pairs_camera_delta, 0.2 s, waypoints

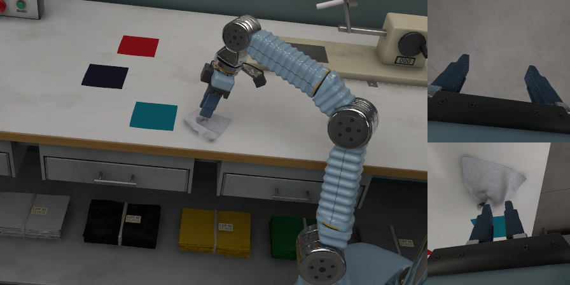R -18 -85 1467, -36 72 59, 0 63 -78, 23. L 304 411 842, -10 77 63, 69 51 -51, 94. Camera 1768, 11 -77 -63

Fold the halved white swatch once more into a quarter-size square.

R: position x=+9 y=+32 z=-2 rotation rx=-0.1 ry=-1.3 rz=+1.6 | L: rotation rx=+0.0 ry=-0.1 rz=+0.1
